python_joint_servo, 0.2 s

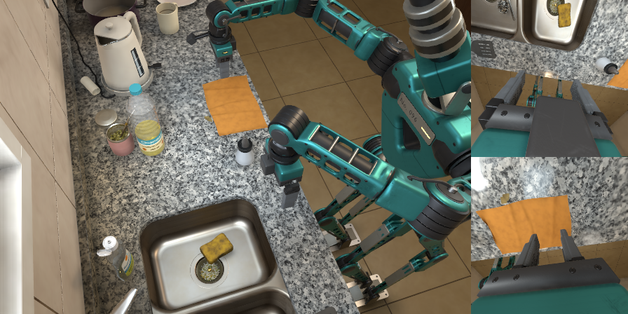R joints 109 64 -104 74 -82 96 9, 483 -459 1007, -1 1 -100, 0 -100 -1, 43. L joints 122 17 -103 70 -60 98 -129, 497 79 1136, 0 0 -100, 0 -100 0, 94. Torso joints 170. Camera 728 509 1929, -16 -55 -82, -96 29 -1
right.servo_j([1.907, 1.115, -1.810, 1.293, -1.439, 1.683, 0.164])
right.gripper.move(0.043)
left.servo_j([2.137, 0.293, -1.801, 1.214, -1.045, 1.711, -2.246])
left.gripper.move(0.094)
torso.move(0.170)

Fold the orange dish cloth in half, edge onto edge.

right.servo_j([1.916, 1.127, -1.825, 1.189, -1.458, 1.694, 0.047])
right.gripper.move(0.045)
left.servo_j([2.136, 0.294, -1.802, 1.217, -1.046, 1.709, -2.245])
torso.move(0.171)
